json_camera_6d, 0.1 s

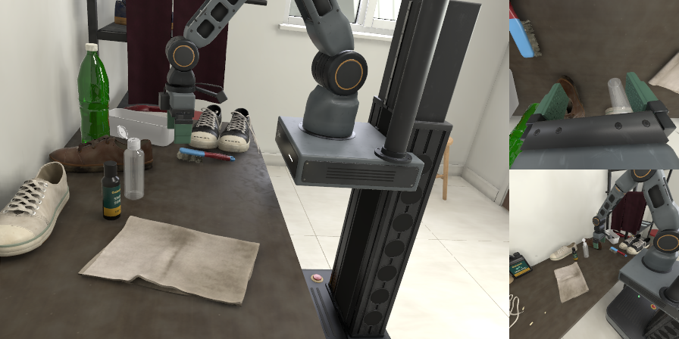R -188 -95 1010, -12 91 40, 34 42 -84, 94. Camera 498, 12 -90 -41
{"arm": {"position": [-0.188, -0.095, 1.010], "rotation": [0.935, -0.037, 0.354, 0.336, 0.419, -0.844], "gripper": 0.094}}

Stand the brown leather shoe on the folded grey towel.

{"arm": {"position": [-0.232, -0.118, 1.036], "rotation": [0.940, -0.025, 0.341, 0.319, 0.428, -0.846], "gripper": 0.094}}
